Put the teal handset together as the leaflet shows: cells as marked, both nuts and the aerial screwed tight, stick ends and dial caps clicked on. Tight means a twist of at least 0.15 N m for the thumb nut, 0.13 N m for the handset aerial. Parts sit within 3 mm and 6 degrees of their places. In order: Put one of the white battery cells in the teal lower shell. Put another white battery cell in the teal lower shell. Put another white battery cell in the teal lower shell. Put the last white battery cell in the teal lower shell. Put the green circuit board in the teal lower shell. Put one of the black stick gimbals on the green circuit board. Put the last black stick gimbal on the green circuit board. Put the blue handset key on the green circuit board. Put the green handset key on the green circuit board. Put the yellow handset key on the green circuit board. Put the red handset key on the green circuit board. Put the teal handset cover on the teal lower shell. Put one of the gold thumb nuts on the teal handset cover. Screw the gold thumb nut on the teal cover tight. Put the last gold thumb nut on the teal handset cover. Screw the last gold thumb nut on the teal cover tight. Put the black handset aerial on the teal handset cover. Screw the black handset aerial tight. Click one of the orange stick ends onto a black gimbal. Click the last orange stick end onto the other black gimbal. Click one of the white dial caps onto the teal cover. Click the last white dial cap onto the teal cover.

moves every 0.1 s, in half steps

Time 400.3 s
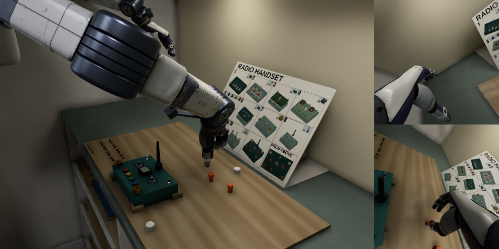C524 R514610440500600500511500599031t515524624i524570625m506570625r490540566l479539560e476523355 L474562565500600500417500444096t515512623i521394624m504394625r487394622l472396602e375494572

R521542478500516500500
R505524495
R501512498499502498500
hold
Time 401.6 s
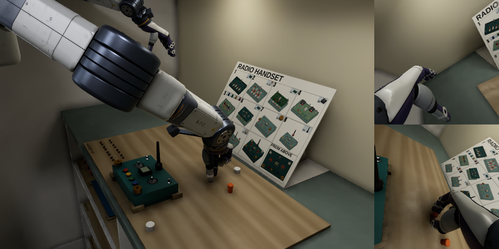C524 R517621437500600500518500598018t515530624i524563625m506563626r490540566l479539560e475528358 L475562566500600500417500444096t515512623i521394624m504394625r487394622l472396602e375494572

Rt500503500i500495500m500495500
Rt500504500i500495500m500495500
Rt500504500i500495500m500495500
Rt500499500i500494500
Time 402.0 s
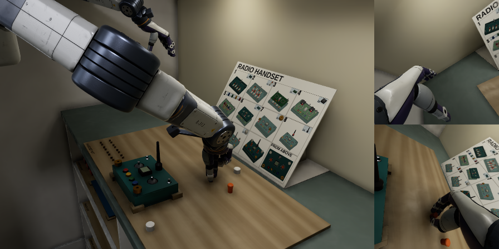C524 R517621437500600500518500598009t515533625i524557626m506557626r490540566l479539560e475528358 L474562566500600500417500444096t515512623i521394624m504394625r487394622l472396602e375494572

Rt501504499i499498499m500498499
Rt501509497i498497498m500497497r500500498l500501498
Rt502514496i498497498m500496497r500500497l501500497
R500492500t501512496l501501497
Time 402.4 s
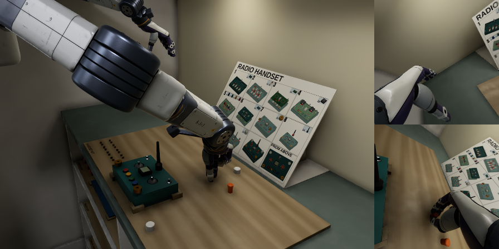C524 R517621437500600500518500598007t515533624i524556625m506556625r490540565l478539558e475528357 L474562566500600500417500444096t515512623i521394624m504394625r487394622l472396602e375494572

R500478500t501511497i499494498m500495498r500500497l501501497
R494450502r500500497
R482416503501500502500r500500497l500500498
R460392505r500500497l500500498
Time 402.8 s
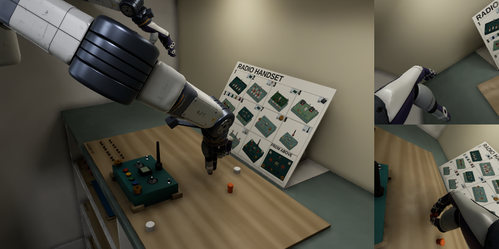C524 R515613437500600500518500598006t515535624i524556626m506556625r490540561l479540555e475523354 L475562566500600500417500444096t515512623i521394624m504394625r487394622l472396602e375494572

R434384508
R404396513502498501500t500510497r500501497l500501498
R384412516
R368438517
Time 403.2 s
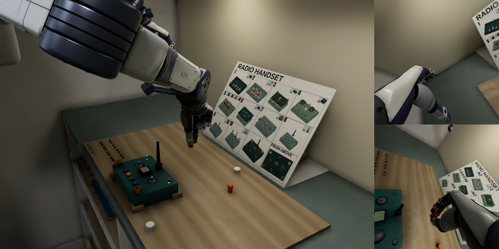C524 R500593439500600501517499598006t515535624i524556626m506556625r490541558l479541552e470512344 L474562566500600500417500444096t515512623i521394624m504394625r487394622l472396602e375494572

R360464519503500503500r499501499l500501499
R364500518
R378536516
R408564512r500501499l500500499
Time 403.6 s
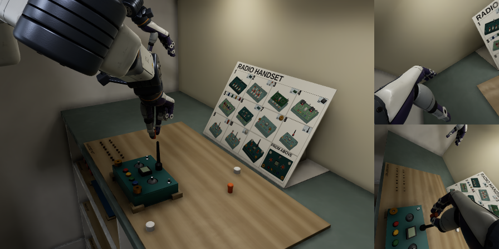C524 R474591442499600502518498598006t515535624i524556626m506556625r490542557l478542551e467511341 L474562566500600500417500444096t515512623i521394624m504394625r487394622l472396602e375494572

R444580508501500502500
R476572503e507536519
R492550500
R498526501
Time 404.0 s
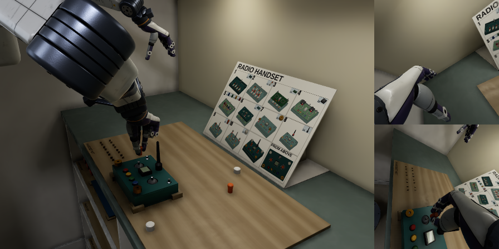C524 R467604443499600503518498598006t515535624i524556626m506556625r490542556l478542551e468519344 L475562566500600500417500444096t515512623i521394624m504394625r487394622l472396602e375494572

R500512500
R500508500
hold
R500504500
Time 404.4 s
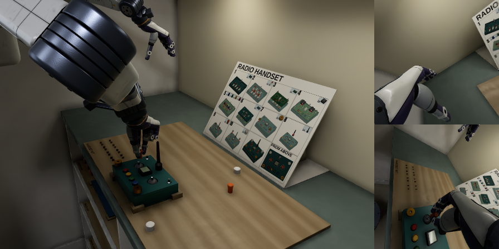C524 R467606443499600503518498598006t515535624i524556626m506556625r490542556l478542551e468520345 L474562566500600500417500444096t515512623i521394624m504394625r487394622l472396602e375494572

hold
hold
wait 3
R500502500
R497506497502500501500
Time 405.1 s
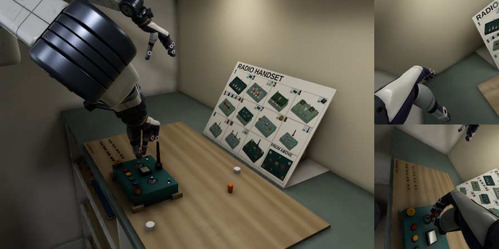C524 R467606443499600503518498598006t515535624i524556626m506556625r490542556l478542551e468520345 L474562566500600500417500444096t515512623i521394624m504394625r487394622l472396602e375494572

R494508493
R493508491502500501500
R496508495
R499508498
